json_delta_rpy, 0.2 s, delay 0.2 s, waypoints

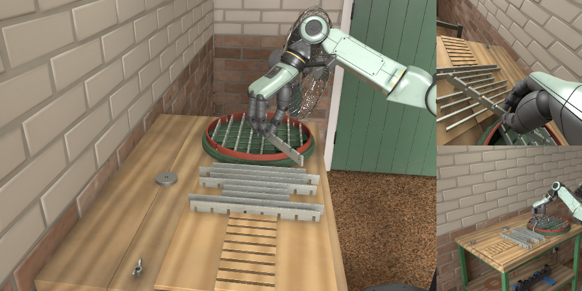R 502 -152 104, 1 6 -100, 97 23 2, 0, tips 20 49 147, 30 67 149, 7 67 149, -14 51 68. Base. Camera 776 733 514, -14 -88 -44, -99 16 -1

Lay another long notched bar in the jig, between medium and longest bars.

{"arm": {"position": {"x": -34.0, "y": -59.1, "z": 1.1}, "rotation": {"roll": -0.1, "pitch": 0.2, "yaw": -15.6}, "thumb": {"thumb_x": 3.0, "thumb_y": 24.2, "thumb_z": -10.7}, "index": {"index_x": -2.8, "index_y": -12.0, "index_z": -4.8}, "middle": {"middle_x": -0.3, "middle_y": -11.6, "middle_z": -5.6}, "ring": {"ring_x": 0.0, "ring_y": 0.0, "ring_z": -0.1}}, "base": {"forward": 0.1, "left": 0.0, "turn_left": 0.0}}
